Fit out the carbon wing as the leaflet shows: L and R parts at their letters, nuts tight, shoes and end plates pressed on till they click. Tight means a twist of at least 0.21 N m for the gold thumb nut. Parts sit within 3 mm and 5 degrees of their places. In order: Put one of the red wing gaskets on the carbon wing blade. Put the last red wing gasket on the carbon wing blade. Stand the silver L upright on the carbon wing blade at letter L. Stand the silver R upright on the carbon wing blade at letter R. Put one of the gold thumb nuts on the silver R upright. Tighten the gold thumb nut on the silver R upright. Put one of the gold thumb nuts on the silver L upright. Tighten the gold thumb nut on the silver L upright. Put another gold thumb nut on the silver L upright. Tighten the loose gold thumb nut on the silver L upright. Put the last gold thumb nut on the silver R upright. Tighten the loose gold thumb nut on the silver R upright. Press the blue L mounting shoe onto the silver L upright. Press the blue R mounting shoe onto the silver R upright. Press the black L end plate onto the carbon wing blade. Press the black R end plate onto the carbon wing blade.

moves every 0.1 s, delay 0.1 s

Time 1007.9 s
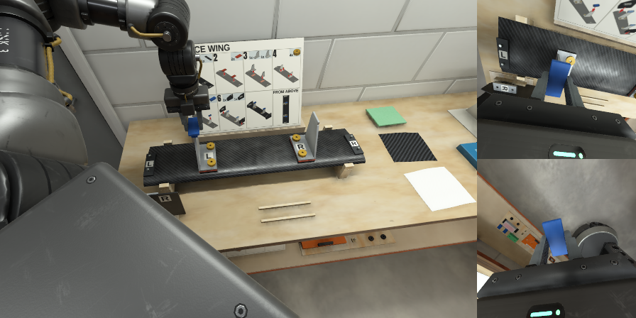C552 R666658251500600500465500406031e648565198 L466620373500600500599500513031e411530358 E536552

hold
hold
hold
L500500500500500500500
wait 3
L499500500500500500515
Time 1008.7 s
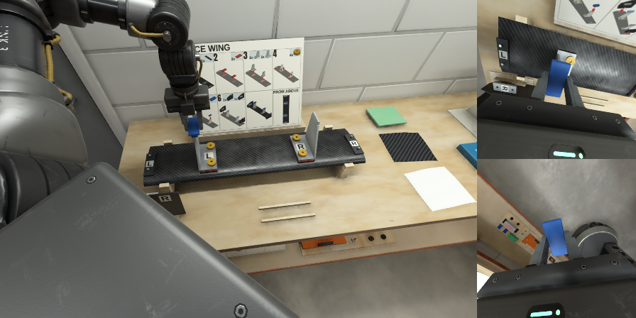C552 R666658251500600500465500406031e648565198 L466620373500600500599500513031e411529358 E536552

hold
hold
hold
R500499500 L500499499
R500491500 L500494499
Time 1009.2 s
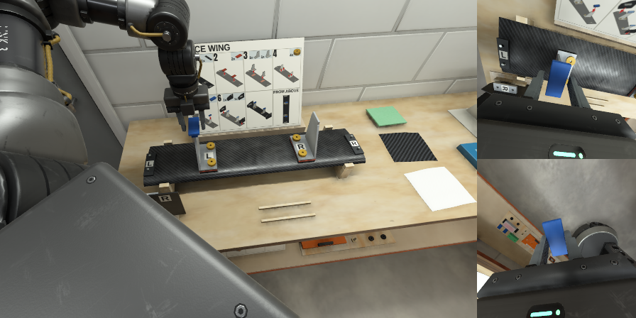C552 R666658251500600500465500406031e648565198 L466620373500600500599500513046e411529358 E536552

R500479500 L501487500
R500464500e503474496 L500481500
R500454499e503462496 L500477500
R500448500e502455498 L508478496e499493499
R499447499e500455498 L519481493e516484502
